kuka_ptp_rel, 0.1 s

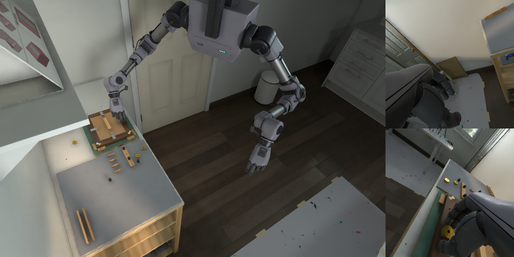R joints -14 41 93 76 -55 -63, 355 -417 58, 2 3 -100, 64 77 4, 31, tips 15 24 124, 23 70 125, 5 70 125, -11 40 65, -27 38 58. L joints -20 42 122 25 -59 24, 402 401 202, 1 -1 -100, -100 1 -1, 34, tips 15 -23 124, 23 -71 125, 5 -71 125, -11 -40 66, -27 -38 60. Torso joints 709. Base. Camera 1126 388 1142, -63 -26 -73, -46 88 8

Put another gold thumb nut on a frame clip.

R: PTP_REL {A1 -0.67, A2 1.26, A3 1.50, A4 0.43, A5 0.33, A6 1.37}
R: GRIP(31.3)
R: SET_little({little_x 0.4, little_y -0.3, little_z 1.3})
L: PTP_REL {A1 0.01, A2 0.07, A3 -0.01, A4 0.03, A5 0.02, A6 0.03}
L: GRIP(34.0)
